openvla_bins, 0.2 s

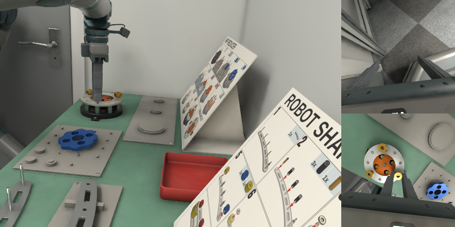R -228 -56 948, -9 93 35, 34 36 -87, 25. L -464 460 1304, 36 91 21, -25 31 -92, 128. Camera 1218, 8 -93 -35

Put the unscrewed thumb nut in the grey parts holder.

128 121 125 128 128 128 0 128 128 128 128 128 128 255
